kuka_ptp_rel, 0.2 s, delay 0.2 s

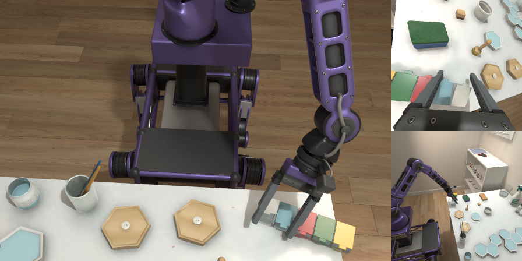R joints -42 45 -8 101 -58 37 -87, 552 206 44, 50 -37 -78, -22 -93 30, 67. Torso joints 55. Camera 868 63 763, -61 -3 -80, -6 100 0

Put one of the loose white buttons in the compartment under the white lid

PTP_REL {A1 -2.83, A2 -2.89, A3 -3.42, A4 5.37, A5 -7.51, A6 -5.69, A7 4.51}
GRIP(80.0)
